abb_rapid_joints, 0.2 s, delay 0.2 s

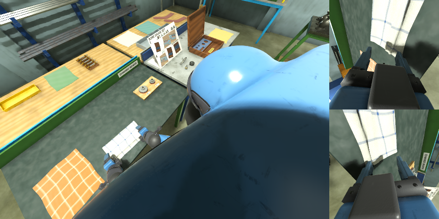R joints -35 -32 125 -28 -58 -47, 369 -125 54, 70 0 -71, 71 -1 70, 70. L joints -35 -32 124 -29 -57 -47, 370 122 51, 71 0 -71, -71 0 -71, 70. Torso joints 755. Base. Camera 75 -49 804, 34 -37 -87, -74 -67 0
T_ROB_R: MoveAbsJ [-34.7,-31.6,125.1,-28.4,-57.9,-47.4], vmax, fine, tool0;
T_ROB_R: g_MoveTo 70.2;
T_ROB_L: MoveAbsJ [-34.9,-31.5,124.3,-28.6,-56.9,-47.4], vmax, fine, tool0;
T_ROB_L: g_MoveTo 70.1;
Set_torso [755.4];
Set_base [0.0,0.0,0.0];

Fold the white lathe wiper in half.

T_ROB_R: MoveAbsJ [-29.8,-27.2,126.5,-18.8,-67.8,-57.5], vmax, fine, tool0;
T_ROB_R: g_MoveTo 30.2;
T_ROB_L: MoveAbsJ [-29.7,-27.1,125.8,-18.6,-66.8,-58.1], vmax, fine, tool0;
T_ROB_L: g_MoveTo 30.1;
Set_base [0.0,0.1,0.0];
